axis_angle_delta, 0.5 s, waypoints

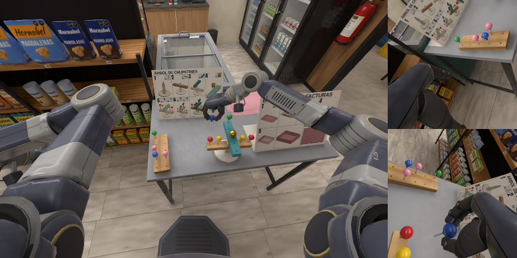R 541 -82 1046, 2 2 -100, 33 94 3, 24, tips 14 27 125, 24 65 126, 7 66 126, -10 41 62, -21 40 57. L 335 438 1021, -1 0 -100, -84 55 1, 96, tips 15 12 123, 21 -106 124, 4 -106 125, -13 -107 122, -28 -104 102. Base. Head 0 52. Camera 110 0 1517, 61 0 -79, 0 -100 0

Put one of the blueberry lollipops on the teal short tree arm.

right position: -1.0 -9.2 1.4; rotation: 0.05 -0.03 1.00 5.9; gripper: 0.9; thumb: 0.0 0.3 -0.1; index: 0.0 -0.1 0.0; middle: 0.0 -0.1 0.0; ring: 0.0 0.0 0.0; little: 0.0 0.0 0.0
left position: 0.0 0.0 0.0; thumb: 0.0 0.0 0.0
base: 0.0 0.0 0.0
